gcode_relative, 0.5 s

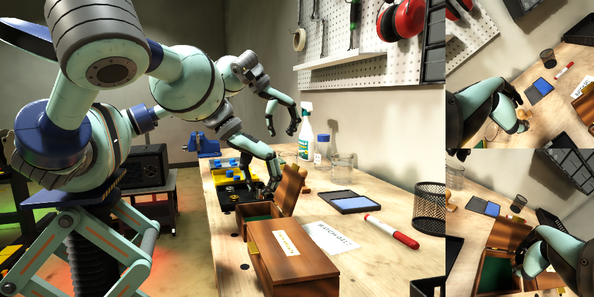R 486 -216 111, 0 0 -100, 90 -44 0, 20, tips 15 30 124, 22 65 125, 4 65 125, -12 61 122. L 601 -44 209, -2 0 -100, -100 9 2, 35, tips 15 -22 125, 21 -72 125, 4 -72 125, -12 -72 122. Camera 342 -791 327, 11 97 -20, 99 -12 -6

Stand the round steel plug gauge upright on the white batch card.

T1 G91 G1 X39.7 Y-66.9 Z13.8 A-0.1 B0.2 C18.5 S4.9
T2 G91 G1 X0.0 Y0.0 Z0.0 A0.0 B0.0 C0.0 S34.8
